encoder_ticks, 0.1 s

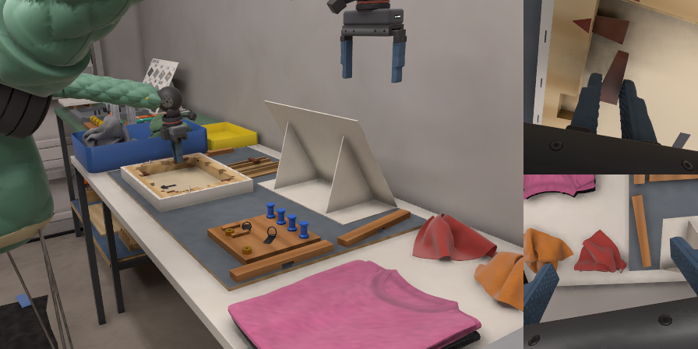R joints -26 127 26 107 120 -76 30, 704 -458 409, 0 0 -100, 0 100 0, 110. L joints 75 63 -88 103 -102 76 33, 756 411 61, 6 -1 -100, -13 -99 0, 19. Torso joints 690. Base. Camera -108 -1094 530, 61 74 -30, 76 -64 -4
1748,3490,2343,3265,3410,1185,2389,110,2896,2768,1043,3220,892,2917,2426,19,690,0,0,2048

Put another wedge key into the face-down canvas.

1746,3491,2343,3263,3411,1185,2388,110,2874,2771,1039,3226,869,2887,2447,0,690,0,0,2047
